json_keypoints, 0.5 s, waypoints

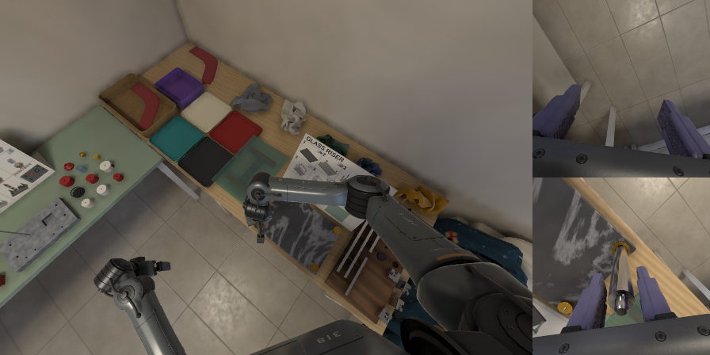R 370 -36 151, 0 0 -100, 1 100 0, 38. L 304 396 162, 0 0 -100, 0 100 0, 94. Base. Head -17 68. Camera 215 -17 986, 36 -11 -92, -30 -96 0
{"right": {"points": [369.3, -35.6, 271.0, 369.4, -64.6, 151.0, 370.0, -6.5, 151.0]}, "left": {"points": [304.2, 395.5, 282.3, 304.2, 452.5, 162.3, 304.2, 338.5, 162.3]}, "base": [0.0, 0.0, 0.000], "head": [-0.301, 1.179]}

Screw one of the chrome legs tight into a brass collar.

{"right": {"points": [369.0, -37.6, 271.8, 395.8, -49.4, 151.8, 343.0, -25.0, 151.7]}, "left": {"points": [304.3, 395.1, 282.4, 304.4, 452.1, 162.4, 304.4, 338.1, 162.4]}, "base": [0.0, 0.1, 0.000]}
